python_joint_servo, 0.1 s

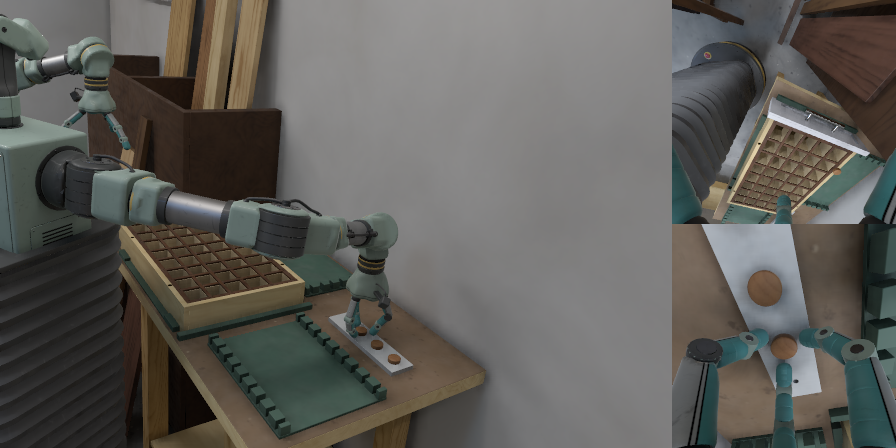R joints 83 81 -96 70 -113 91 36, 389 -656 21, 0 0 -100, -27 96 0, 37, tips 0 -26 147, 22 13 147, -24 14 146. L joints 102 43 -75 108 -127 139 42, 445 209 265, 0 0 -100, 89 45 0, 142, tips 0 109 127, 95 -55 129, -95 -55 129. Torso joints 378. Base. Camera -691 -1046 715, 85 38 -37, 44 -89 11
right.servo_j([1.442, 1.414, -1.682, 1.223, -1.977, 1.595, 0.623])
right.gripper.move(0.037)
right.move_thumb(0.000, -0.026, 0.147)
right.move_index(0.022, 0.013, 0.147)
right.move_middle(-0.024, 0.014, 0.146)
left.servo_j([1.789, 0.749, -1.315, 1.883, -2.212, 2.425, 0.738])
left.gripper.move(0.142)
left.move_thumb(0.000, 0.109, 0.127)
left.move_index(0.095, -0.055, 0.129)
left.move_middle(-0.095, -0.055, 0.129)
torso.move(0.378)
base.move(0.000, 0.000, 0.000)

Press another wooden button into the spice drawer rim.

right.gripper.move(0.028)
right.move_thumb(0.000, -0.021, 0.147)
right.move_index(0.017, 0.010, 0.147)
right.move_middle(-0.020, 0.012, 0.146)
left.move_index(0.096, -0.055, 0.128)
left.move_middle(-0.096, -0.055, 0.128)
